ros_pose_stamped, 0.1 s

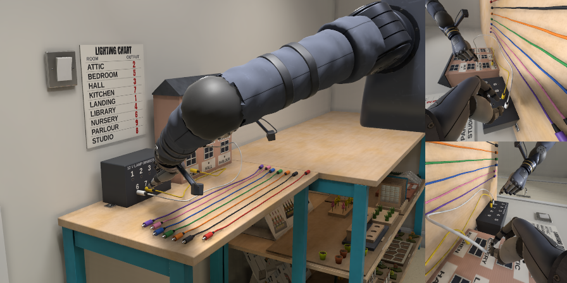R 633 -24 902, 82 7 -57, -8 100 0, 0, tips 15 35 124, 16 57 125, 7 45 63, -10 43 56, -22 42 51. L 588 236 854, 77 2 -64, -8 99 -7, 4, tips 15 -33 124, 16 -61 125, 7 -44 74, -10 -41 66, -21 -39 59. Base. Camera -183 1057 1199, 57 -79 -21, -81 -58 -1
right_pose: {position: {x: 0.6330, y: -0.0243, z: 0.9024}, orientation: {x: -0.037, y: 0.886, z: 0.019, w: 0.461}}
right_gripper: {position: 0.0005}
right_thumb: {thumb_x: 0.0153, thumb_y: 0.0352, thumb_z: 0.1242}
right_index: {index_x: 0.0160, index_y: 0.0568, index_z: 0.1252}
right_middle: {middle_x: 0.0066, middle_y: 0.0446, middle_z: 0.0635}
right_ring: {ring_x: -0.0098, ring_y: 0.0434, ring_z: 0.0560}
right_little: {little_x: -0.0220, little_y: 0.0418, little_z: 0.0513}
left_pose: {position: {x: 0.5882, y: 0.2362, z: 0.8540}, orientation: {x: -0.052, y: 0.905, z: -0.014, w: 0.423}}
left_gripper: {position: 0.0044}
left_thumb: {thumb_x: 0.0155, thumb_y: -0.0329, thumb_z: 0.1240}
left_index: {index_x: 0.0158, index_y: -0.0608, index_z: 0.1252}
left_middle: {middle_x: 0.0065, middle_y: -0.0438, middle_z: 0.0738}
left_ring: {ring_x: -0.0096, ring_y: -0.0407, ring_z: 0.0657}
left_little: {little_x: -0.0209, little_y: -0.0389, little_z: 0.0592}
base: {forward: 0.0000, left: 0.0000, turn_left: 0.000}

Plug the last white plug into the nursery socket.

right_pose: {position: {x: 0.6378, y: -0.0221, z: 0.9013}, orientation: {x: -0.037, y: 0.886, z: 0.020, w: 0.461}}
right_gripper: {position: 0.0000}
right_thumb: {thumb_x: 0.0163, thumb_y: 0.0462, thumb_z: 0.1212}
right_index: {index_x: 0.0170, index_y: 0.0468, index_z: 0.1222}
right_middle: {middle_x: 0.0066, middle_y: 0.0456, middle_z: 0.0625}
right_ring: {ring_x: -0.0098, ring_y: 0.0437, ring_z: 0.0556}
right_little: {little_x: -0.0209, little_y: 0.0416, little_z: 0.0517}
left_pose: {position: {x: 0.5883, y: 0.2358, z: 0.8539}, orientation: {x: -0.052, y: 0.904, z: -0.014, w: 0.423}}
left_gripper: {position: 0.0047}
left_thumb: {thumb_x: 0.0150, thumb_y: -0.0321, thumb_z: 0.1245}
left_index: {index_x: 0.0152, index_y: -0.0607, index_z: 0.1254}
left_middle: {middle_x: 0.0065, middle_y: -0.0438, middle_z: 0.0739}
left_ring: {ring_x: -0.0097, ring_y: -0.0407, ring_z: 0.0659}
left_little: {little_x: -0.0207, little_y: -0.0389, little_z: 0.0593}
base: {forward: -0.0001, left: 0.0000, turn_left: 0.000}
